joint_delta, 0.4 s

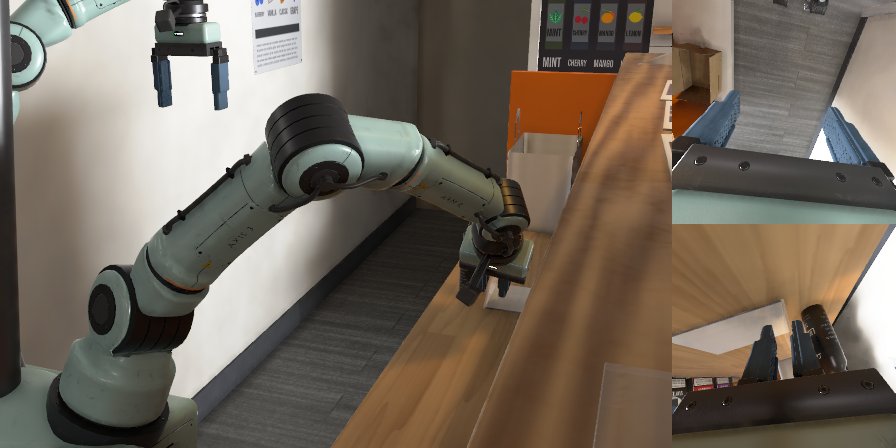R joints -65 -26 -103 96 9 37 -61, 316 -545 37, 67 12 -73, -1 99 16, 20. L joints -61 29 -17 49 -13 111 40, 294 -47 298, 0 0 -100, 0 100 0, 94. Torso joints 280. Camera -799 -733 492, 88 35 -31, 37 -93 -1

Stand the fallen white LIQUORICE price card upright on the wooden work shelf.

R499499499500499499500482
